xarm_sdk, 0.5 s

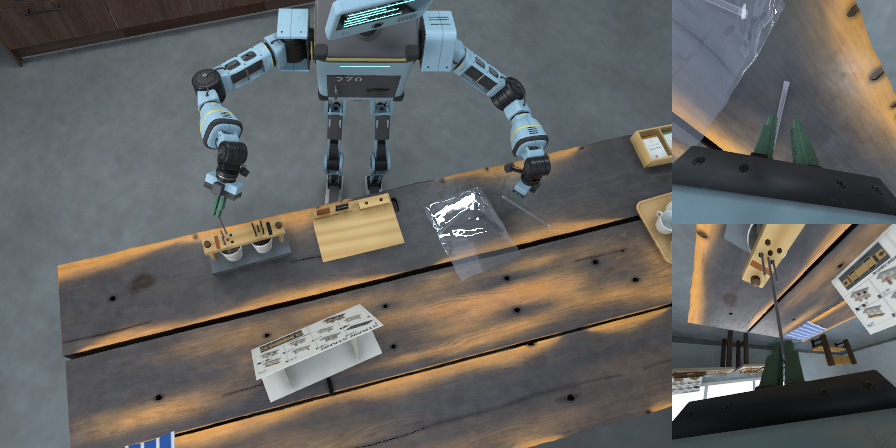R 650 -474 1132, 63 -31 -71, 44 90 -1, 5. L 423 604 838, -1 0 -100, -79 62 0, 21. Base. Camera 1390 -88 2741, -40 0 -92, -1 100 0
right.set_servo_cartesian([650.0, -473.7, 1132.0, -179.2, 44.4, 154.6])
right.set_gripper_position(37)
left.set_servo_cartesian([422.8, 603.6, 838.3, 179.9, -0.3, -128.1])
left.set_gripper_position(160)
base.move(0.0, 0.0, 0.0)

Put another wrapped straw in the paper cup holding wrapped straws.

right.set_servo_cartesian([655.8, -471.7, 1125.2, -179.2, 44.4, 154.5])
right.set_gripper_position(0)
left.set_servo_cartesian([405.9, 574.9, 780.9, 179.9, -0.2, -127.6])
